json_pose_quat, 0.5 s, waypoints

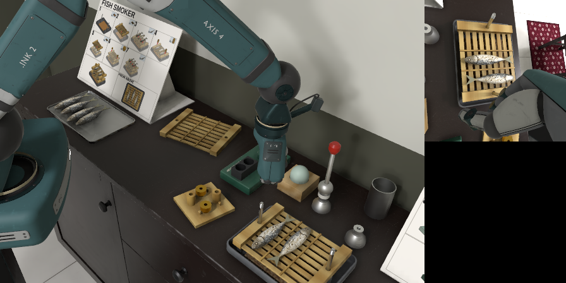R 566 39 1002, 7 59 -80, -18 -79 -59, 1, tips 50 27 120, 20 47 120, 5 40 64. Base. Camera 343 -625 1597, 12 79 -60, 99 -15 1
{"arm": {"position": [0.566, 0.039, 1.002], "rotation": [0.313, -0.945, 0.097, -0.003], "gripper": 0.001, "thumb": [0.050, 0.027, 0.120], "index": [0.020, 0.047, 0.120], "middle": [0.005, 0.040, 0.064]}, "base": [0.000, 0.000, 0.000]}

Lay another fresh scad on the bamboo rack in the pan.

{"arm": {"position": [0.538, 0.100, 1.003], "rotation": [0.312, -0.929, -0.183, 0.080], "index": [0.020, 0.047, 0.121]}}
